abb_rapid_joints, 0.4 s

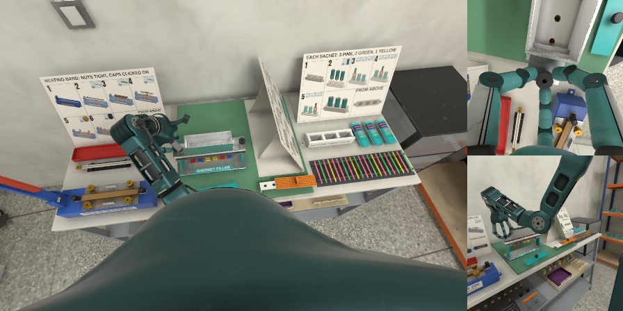R joints -32 23 99 -37 -92 -146, 500 156 165, 3 -17 -99, -96 28 -8, 25, tips 0 -21 152, 17 10 152, -18 10 151. Torso joints 748. Base. Head -7 62. Camera 94 -8 823, 47 -6 -88, -12 -99 0
MoveAbsJ [-31.8,22.8,98.6,-36.9,-92.4,-146.1], vmax, fine, tool0;
g_MoveTo 24.5;
Set_thumb [0.0,-21.3,151.7];
Set_index [17.0,9.8,151.8];
Set_middle [-17.9,10.4,151.3];
Set_torso [747.6];
Set_base [0.0,0.0,0.0];
Set_head [-7.0,62.0];

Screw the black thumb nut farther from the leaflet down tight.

MoveAbsJ [-32.6,26.1,92.3,-43.2,-97.9,-134.7], vmax, fine, tool0;
g_MoveTo 1.9;
Set_thumb [0.0,3.0,139.6];
Set_index [-11.4,-6.4,132.7];
Set_middle [10.0,-5.6,133.7];
